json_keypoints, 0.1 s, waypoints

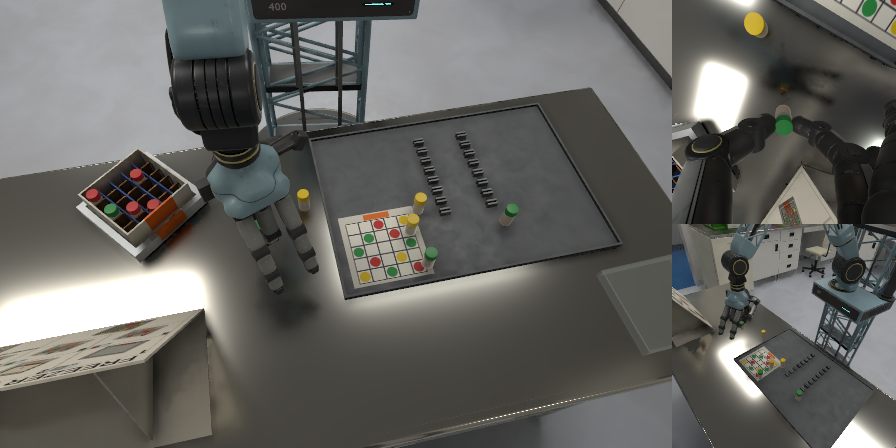R 647 -80 962, 0 1 -100, 86 52 1, 14, tips 0 -20 176, 30 112 167, 0 17 178, -30 111 167. Camera 1022 31 1583, -51 2 -86, 4 100 0
{"arm": {"points": [646.7, -81.2, 1081.7, 632.5, -89.4, 961.6, 662.1, -71.6, 961.8], "thumb": [0.0, -20.3, 175.6], "index": [30.3, 111.8, 167.2], "middle": [0.0, 17.5, 177.7], "ring": [-30.3, 111.4, 167.0]}}

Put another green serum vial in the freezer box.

{"arm": {"points": [622.4, -138.2, 1120.7, 616.6, -136.4, 1000.4, 632.7, -124.5, 1001.5], "thumb": [0.0, -9.3, 171.6], "index": [30.3, 101.5, 173.8], "middle": [0.0, 1.5, 171.7], "ring": [-30.3, 100.6, 173.5]}}
